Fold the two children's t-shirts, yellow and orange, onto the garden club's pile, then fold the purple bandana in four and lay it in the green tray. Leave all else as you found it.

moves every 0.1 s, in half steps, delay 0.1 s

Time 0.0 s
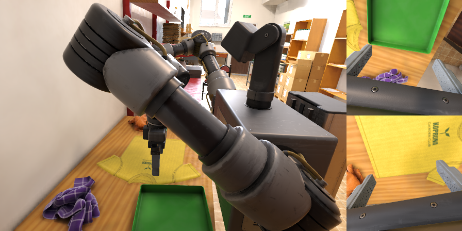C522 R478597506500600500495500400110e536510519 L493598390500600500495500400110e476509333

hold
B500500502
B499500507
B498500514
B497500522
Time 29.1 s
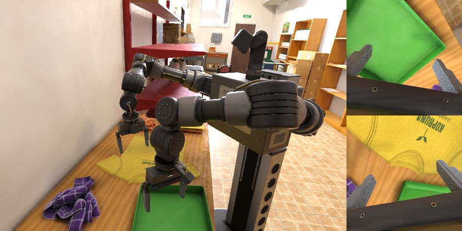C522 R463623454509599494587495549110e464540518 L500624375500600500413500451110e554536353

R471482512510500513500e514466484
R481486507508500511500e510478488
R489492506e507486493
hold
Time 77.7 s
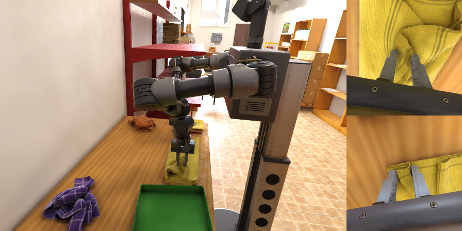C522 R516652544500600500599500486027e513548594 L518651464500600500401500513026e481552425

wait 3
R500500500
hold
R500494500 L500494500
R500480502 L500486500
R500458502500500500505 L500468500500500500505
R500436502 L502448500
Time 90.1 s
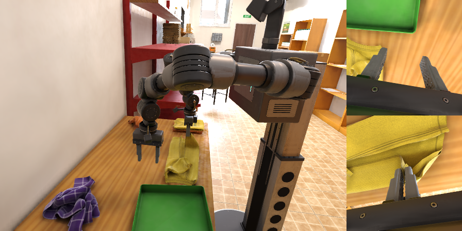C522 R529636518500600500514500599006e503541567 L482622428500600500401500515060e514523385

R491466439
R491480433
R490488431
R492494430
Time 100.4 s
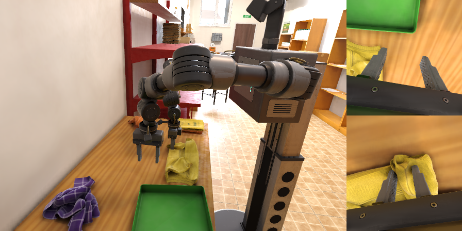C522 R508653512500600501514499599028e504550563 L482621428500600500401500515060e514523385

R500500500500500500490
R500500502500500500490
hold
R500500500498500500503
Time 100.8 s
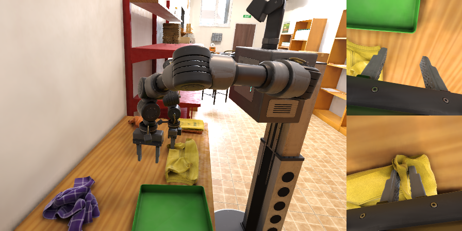C522 R508653512500600501514499599018e504550562 L482621428500600500401500515060e514523385

R500500498498500500494
R500502500500500500490
R500502500500500500490
hold
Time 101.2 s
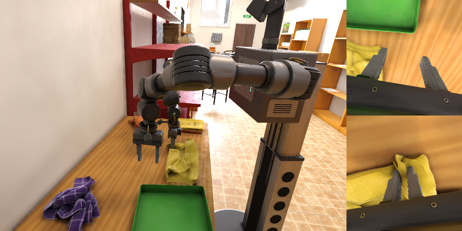C522 R508654512500600500514500599012e504550563 L482621428500600500401500515060e514523385

R500500500500500500496
hold
R500500500500500500496
hold
hold
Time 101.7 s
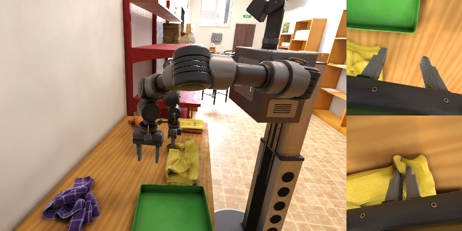C522 R508653512500600500514500599008e504550563 L482621428500600500401500515060e514523385

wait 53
R502494502
R503486504
R501476510
R502468518
R504464526
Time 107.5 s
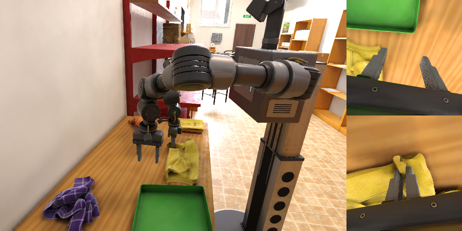C522 R508651513500600500514500599007e504548564 L482622428500600500401500515060e514523385

R505466534e504468532
R506470540e507470537
R506478544e510474539
R507484548e514486544
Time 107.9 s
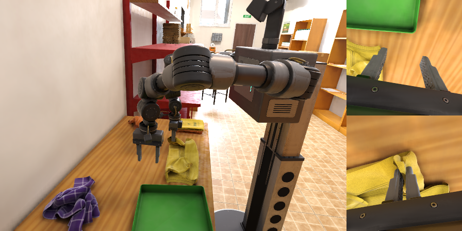C522 R509644519500600500514500599007e505542571 L482621428500600500401500515060e514523385

R505490550e517490546
R503500550
R503512548
R502522544
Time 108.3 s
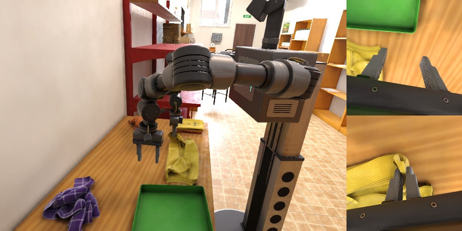C522 R510642529500600500514500599007e508540580 L482621428500600500401500515060e514523385

R500526542
R500528540
R504528540
R503524536
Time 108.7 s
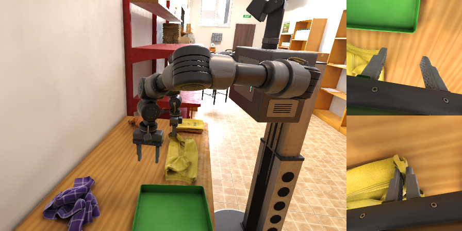C522 R510647537500600500514500599007e511543588 L482621428500600500401500515060e514523385

R502520532
R501516524
R502510516
R501506508
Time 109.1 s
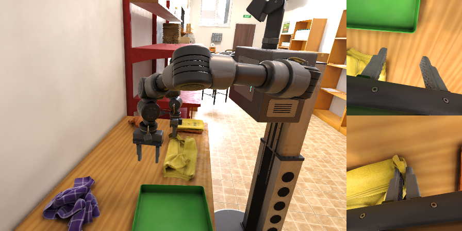C522 R510651543500600500514500599008e514546593 L482621428500600500401500515060e514523385

R501502504
hold
hold
hold
L505498503500504500500
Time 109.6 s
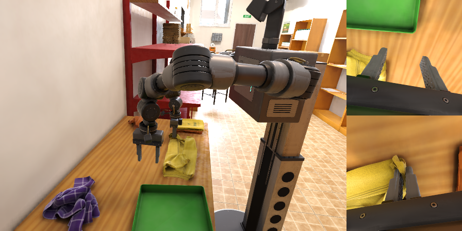C522 R510652545500600500514500599008e515546594 L482621428500600500401500515060e514523385

L509496505500510500500
L514494510500520500500
L518492516500528500495
L523490521500534500500
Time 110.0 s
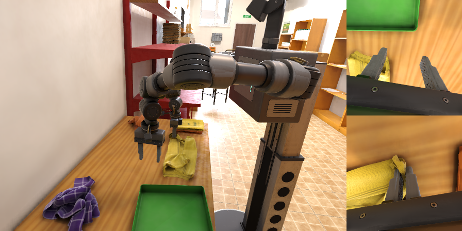C522 R510652545500600500514500599008e515546594 L483621429500600500403500524060e514522385

L525490521500536500500
L525490521500538500505
L525490521500538500500e500478512
L525490521502538500500
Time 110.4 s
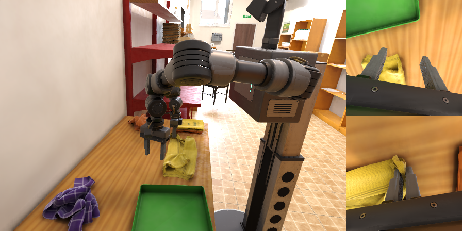C522 R510652545500600500514500599008e515546594 L488619433500600500412500547060e514520386

L525490521502536500490
L525492521500536500493
L525492521500538500500
L527492522500538500500
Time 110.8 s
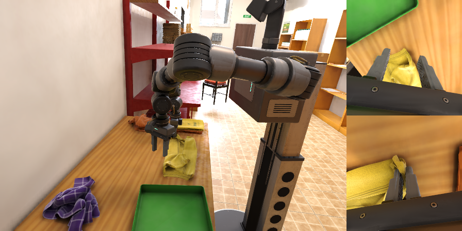C522 R510652544500600500514500599008e515546594 L493617437499600500426499567048e514516388

L527490522500538500500
L527490520500538500500
L527490520500538500493
L527490520500538498500
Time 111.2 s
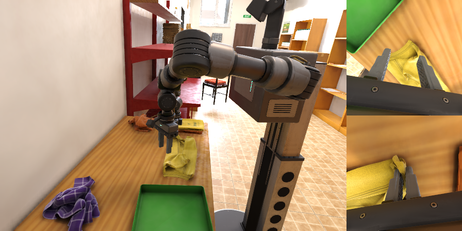C522 R510652545500600500514500599008e515546594 L498615441499600500446499584042e514514391

L525488521500538498500
L525490521500538500500
L525490521500536500491e499484522
L525490521500536500500e499484524
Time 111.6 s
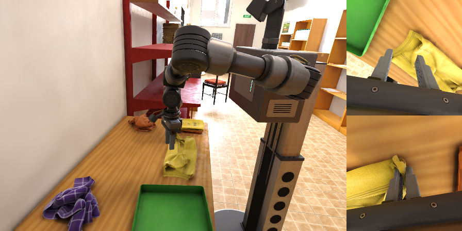C522 R510652545500600500514500599008e515546594 L503613446500600500470500595035e513512394

L523490519500538500500e501482520
L525492519500538500500
L525492519500536500500
L523490519500532500500
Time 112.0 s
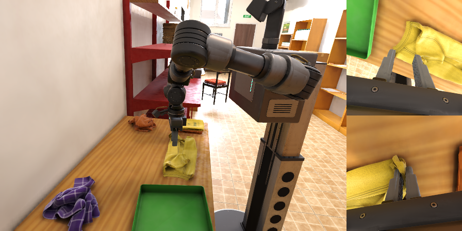C522 R510652545500600500514500599008e515546594 L508612449500600500495500600032e513508398

L519492518500528500500
L514494512500522500500
L509496507500516500500
L505498503
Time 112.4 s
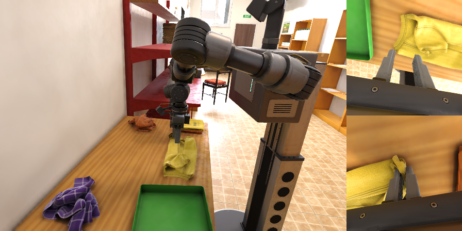C522 R510652545500600500514500599008e515546594 L511610452499600500513500599032e513507401

hold
hold
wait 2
R500498500 L500506498
Re498498498 L500512498e500510500
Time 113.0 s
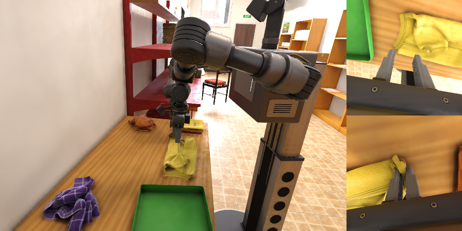C522 R510652545500600500514500599008e515546594 L512610453499600500514500599032e513506402

Re496500501 L500520500e502518500
Re498506502 L500524500e502524500
Re501508504 L502528500e500530500
Re501508504 L500534500e500534500
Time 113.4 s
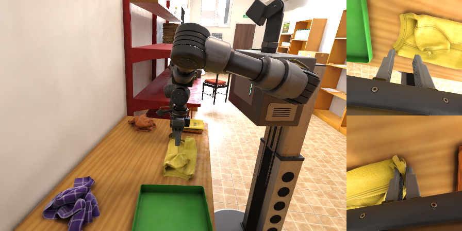C522 R510652545500600500514500599008e515546594 L512614453499600500514500599032e513510402

Re501512504 L502540500e500540500
Re501512506 L500544500e500544500
Re501512506 L500544500e500544500
Re503512504 L500546500e500546500
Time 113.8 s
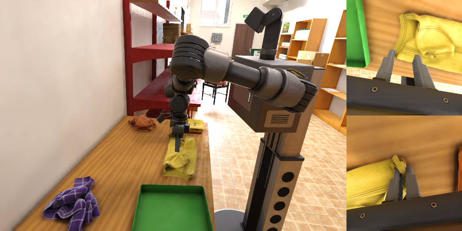C522 R510652545500600500514500599008e515548595 L512622453499600500514500599032e513517402

Re503512504 L500546500e500546500
Re503512504 L500546500e500546500
Re505512503 L500544500e500544500
Re505512503 L500542500e502542498
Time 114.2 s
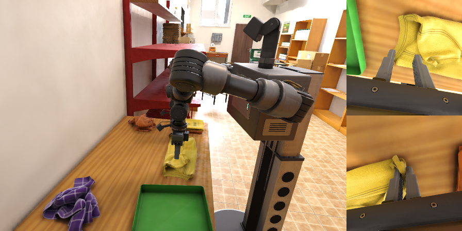C522 R510652545500600500514500599008e516551596 L512631453499600500514500599032e513526402

Re505512503 L500538500e502538498
Re504510501 L500532500e500534498
Re502508502 L500526500e500526500
R502502500e502508500 L500522500e500522500
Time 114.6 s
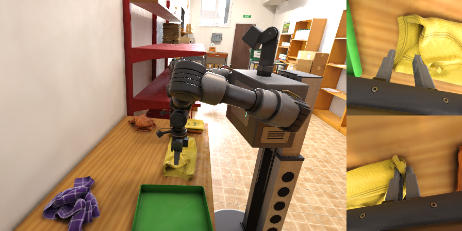C522 R510652545500600500514500599008e517553597 L512638453499600500514500599032e514534402

L502518500
R500502500
hold
hold
hold
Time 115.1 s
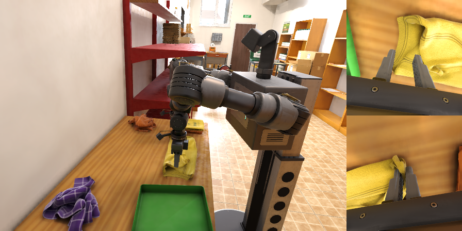C522 R510652545500600500514500599008e517554597 L512641453499600500514500599032e513537402

L498508500
L496518501
L494534501
L492544499
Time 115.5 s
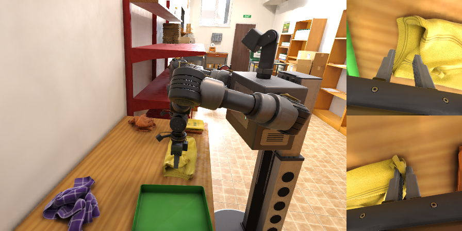C522 R511652545500600500514500599008e517554597 L511643453499600500514500599032e513539402

R500500500 L492546499500500498500
L492540499
L496530501
L498522502
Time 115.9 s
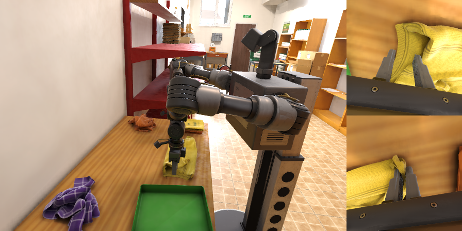C522 R510652545500600500514500599008e517554597 L510652452501600500514500599032e511546403

L500518502
L498516500
L500514498
L500512498
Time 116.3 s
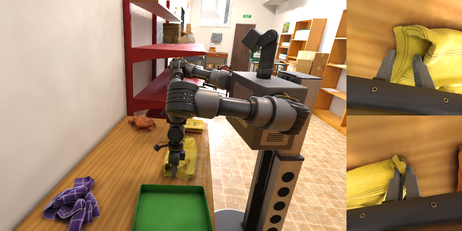C522 R510652545500600500514500599008e517554597 L509655453500600500514500599032e510549404

hold
hold
hold
L500506498500500500490
L500506498500500500490
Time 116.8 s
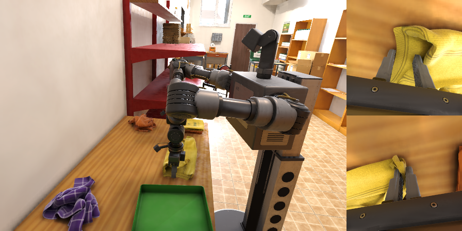C522 R511652545500600500514500599008e517554597 L509656453500600500514499599033e510550403

L500506498498500500490
L499506496498500500503
hold
L501506496498500500496
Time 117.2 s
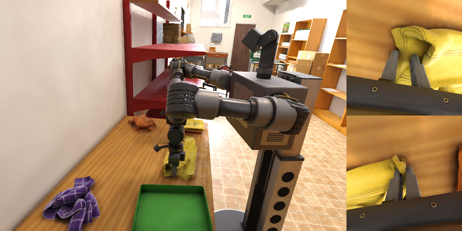C522 R511652545500600500514500599008e517554597 L509656453500600501515499599022e510550403

hold
hold
hold
hold
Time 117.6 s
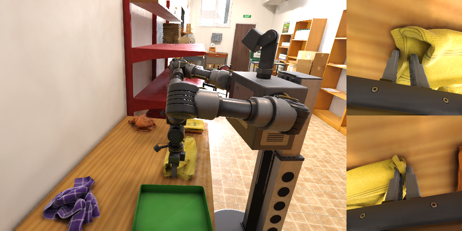C522 R511652545500600500514500599008e517554597 L509656453500600501514499599019e510550403

hold
L499506496498500500491
L499506496498500500491
L499506496498500500503
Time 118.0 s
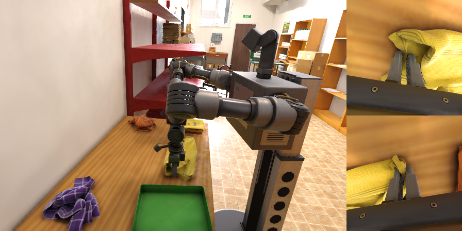C522 R511652545500600500514500599008e517554597 L509656453500600501514499599010e510550403

hold
L500506498498500500494
hold
hold
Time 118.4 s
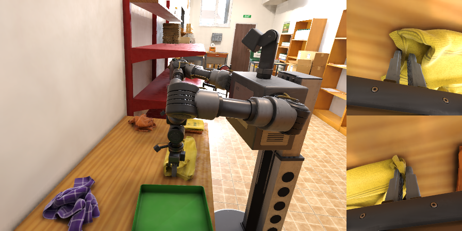C522 R511652544500600500514500599008e517554597 L509656453500600501514499599011e510550403

hold
L499506496498500500495
hold
hold
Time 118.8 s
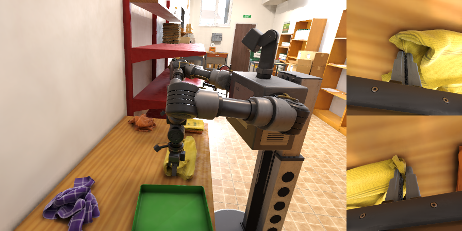C522 R511652545500600500514500599008e517554597 L509656453500600500514500599002e510550403

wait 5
R490500497500496500500 L505504493500496500500
R477500497500490500500 L509502491500490500500
R461502493500484502500 L519498489500482500500
R448502489500478502500 L525494488498476500500
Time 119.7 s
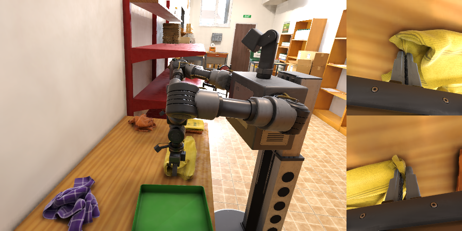C522 R509652544500600500511500599008e517554597 L510656453500600501512499599002e510550402

R439500484500472502500 L531492490498472500500e502490498
R435500481500470502500 L531492492500470498500
R434500477500468502500 L531496494500468498500
R432500473500468502500 L532498496500468500500
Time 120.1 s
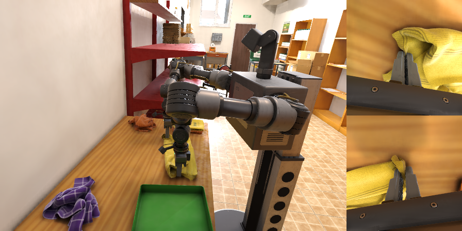C522 R498652542499600500494500600008e514554592 L515655451500600500494500600002e511549401

R433500469500468502500 L532500500500468500500
R435502467500468502500 L533502501500468500500
R438502462501468504500 L533502503500468498500
R440500458499468504500e478494445 L531500506500468498500
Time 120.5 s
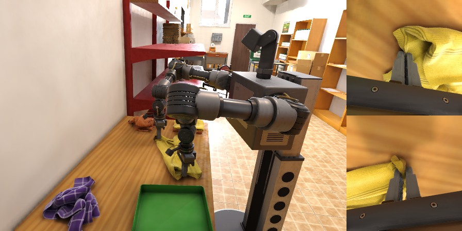C522 R485652536499600500472500596008e509554584 L522654450500600500472500596002e511550401

R443500455499468504500 L531498508500468500500
R443500453499468504500 L532498510498468500500
R446502447501468504500 L532500514498468500500
R446502443501468504500 L531502518500468500500
